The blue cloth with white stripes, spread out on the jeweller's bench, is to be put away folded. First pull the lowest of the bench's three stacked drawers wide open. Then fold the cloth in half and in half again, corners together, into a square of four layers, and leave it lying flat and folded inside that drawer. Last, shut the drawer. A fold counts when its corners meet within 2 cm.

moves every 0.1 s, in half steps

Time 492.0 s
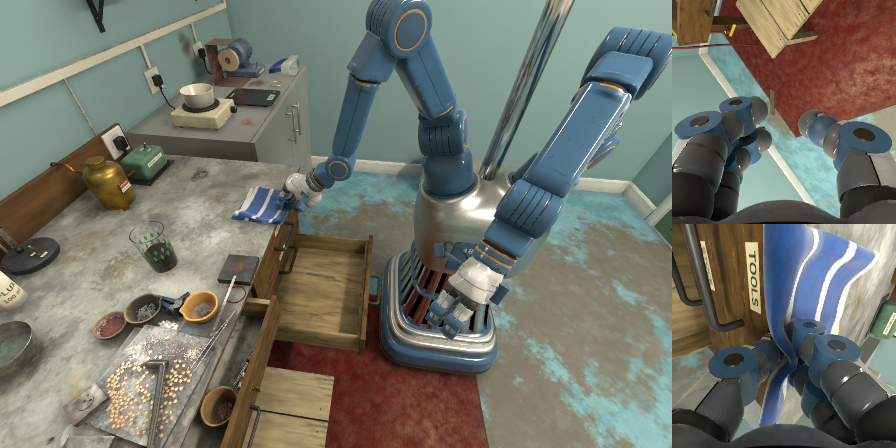C544 R470642423429569511431428510000t500491617i515510620m485510620e531533420 L554621319456581462561558554022t500523615i515479617m485478617e622540389

Rt500501499
Ri500495498
Ri500499500
Rt500504498i500499500m500499500
Rt500508496i500497498m500497498
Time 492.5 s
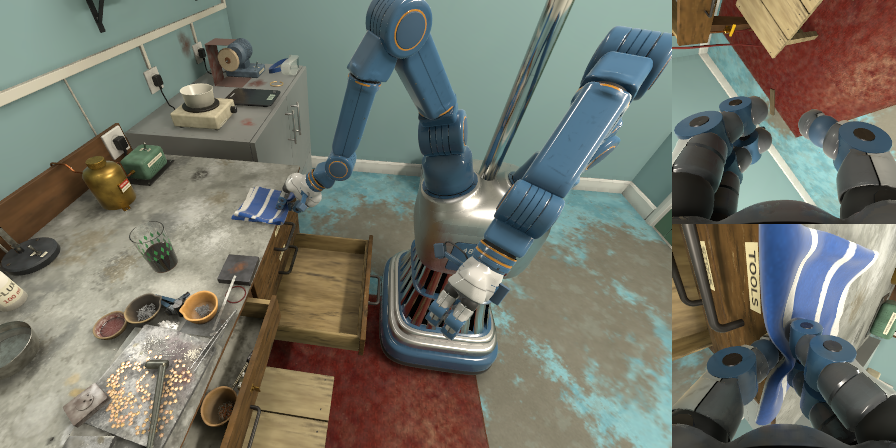C544 R470642423429569511431428510000t500490617i516510620m485509620e531533420 L554621319456581462561558554022t500523615i515479617m485478617e622540389

Rt500511494i500494497m500494497e511492499
Rt500511493i500492496m500492496e516494489
R497504498
R497500500498496496500
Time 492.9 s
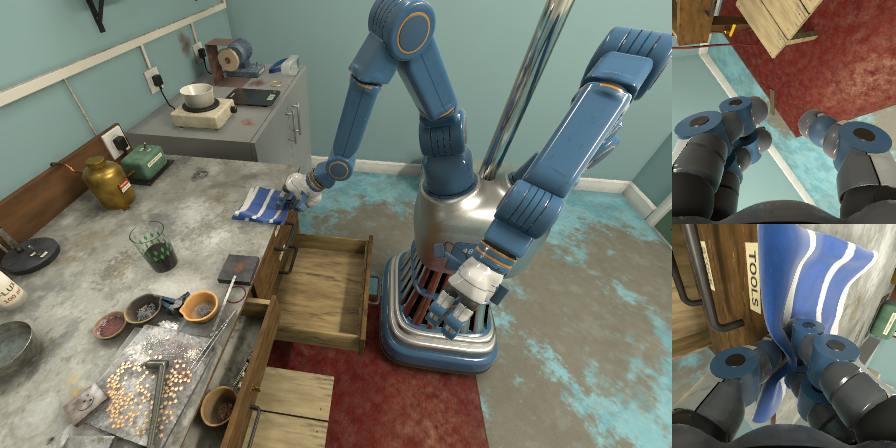C544 R470642423429570511431428510000t500492617i516510620m484509620e532533418 L554621319456581462561558554022t500523615i515479617m485478617e622540389

R496494502496492492500t500510494
R496486505493488487500
R495480506491484483500
R498480509493486482500
